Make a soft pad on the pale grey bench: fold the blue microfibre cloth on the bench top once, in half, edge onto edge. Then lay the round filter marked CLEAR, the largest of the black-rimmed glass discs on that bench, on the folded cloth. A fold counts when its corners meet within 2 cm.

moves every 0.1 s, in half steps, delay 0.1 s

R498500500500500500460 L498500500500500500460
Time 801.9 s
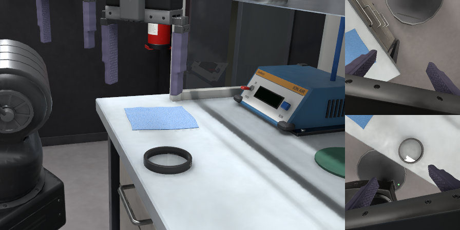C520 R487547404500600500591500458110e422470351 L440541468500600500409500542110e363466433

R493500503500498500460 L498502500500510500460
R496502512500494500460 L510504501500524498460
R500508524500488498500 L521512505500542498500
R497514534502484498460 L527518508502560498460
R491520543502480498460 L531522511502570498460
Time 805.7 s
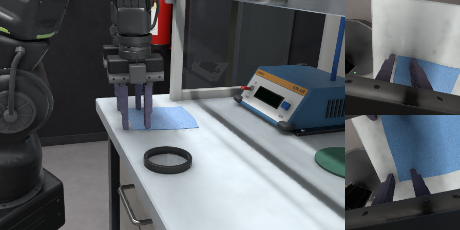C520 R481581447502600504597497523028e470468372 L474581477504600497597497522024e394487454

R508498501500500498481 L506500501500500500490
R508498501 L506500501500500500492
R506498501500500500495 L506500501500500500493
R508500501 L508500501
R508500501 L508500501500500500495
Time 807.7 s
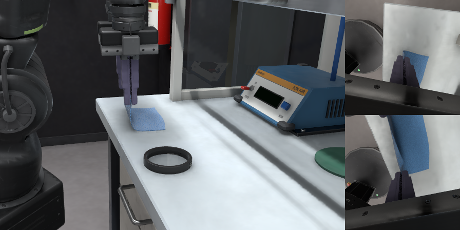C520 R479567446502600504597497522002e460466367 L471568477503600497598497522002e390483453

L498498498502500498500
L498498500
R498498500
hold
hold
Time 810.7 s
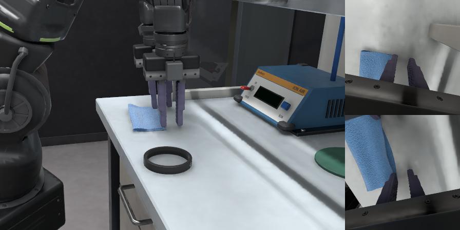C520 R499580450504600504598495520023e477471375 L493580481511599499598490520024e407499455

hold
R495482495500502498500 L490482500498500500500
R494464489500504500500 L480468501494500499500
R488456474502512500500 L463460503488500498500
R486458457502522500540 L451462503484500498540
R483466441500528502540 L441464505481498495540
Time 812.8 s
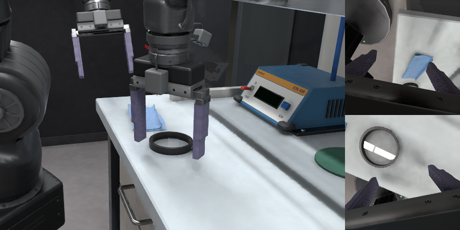C520 R498574406503600504585500447110e436465360 L459562485519590460596491526110e375487468

R500498540509500495500
R501498559509500495500
R502498567509500495500
R501500561507500495500
R501502547
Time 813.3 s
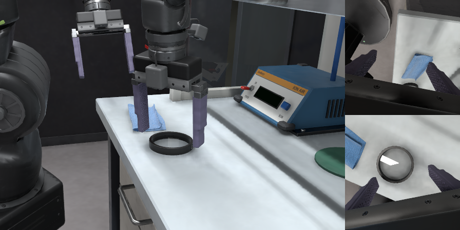C520 R499574420507599510585500447110e440465362 L459562485519590460596491526110e375487468

R500502524
R499500506502500500500
R498498500
hold
R498500500
R498510500
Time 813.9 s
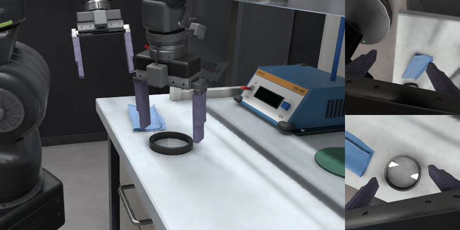C520 R499575425507599512585500447110e444464363 L459562485519590460596491526110e375487468

R500522500500500500464
R502526500
R500522502
R498512502
hold
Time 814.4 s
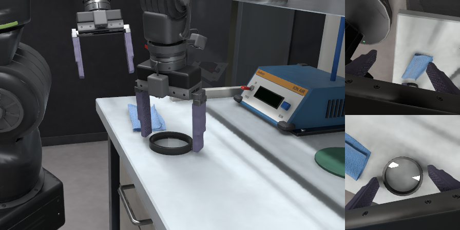C520 R500580426507599512585500447098e449464365 L459562485519590460596491526110e375487468

R498498498
hold
hold
hold
R498480502
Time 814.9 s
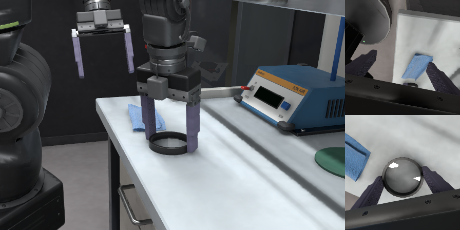C520 R500580425507599512585500447084e449464365 L459562485519590460596491526110e375487468

R497462506
R491454521e480498499
R482454536
R476462555
R471474572
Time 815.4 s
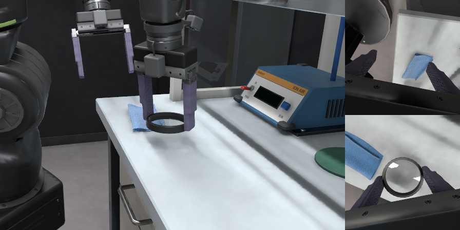C520 R496570433508599511585500447084e446464365 L459562485519590460596491526110e375487468

R467488584
R465500588
R465510588
R465514582
R472512565
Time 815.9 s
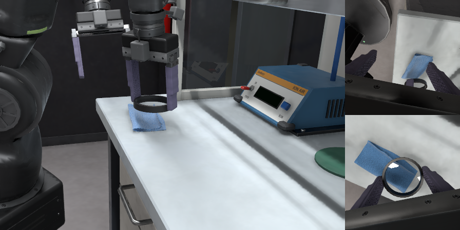C520 R489570455507599511585499447084e464466371 L459562485519590460596491526110e375486468

R481510546
R489504523
R495500505
hold
hold
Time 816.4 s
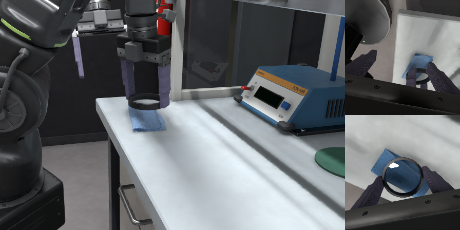C520 R485572463507599512585500447084e481473377 L459562485519590460596491526110e375486468

hold
hold
R498508498
R498518498
R498524498
R498526500
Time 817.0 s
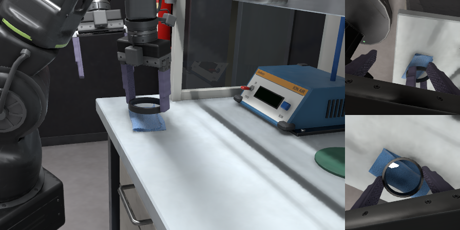C520 R485576463507599512585500447084e483474377 L459562485519590460596491526110e375486468

R498522500
R498516498500500500520
R496508497
R498502498
hold
